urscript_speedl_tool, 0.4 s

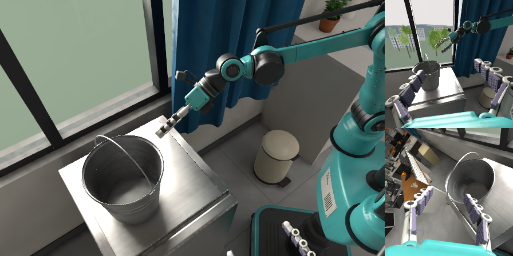R -72 675 528, -71 60 -38, 14 64 75, 80. L 141 610 195, -38 9 92, 89 -22 39, 116. Camera 1978, 1 78 62, 100 -1 0

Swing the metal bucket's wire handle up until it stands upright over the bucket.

halt
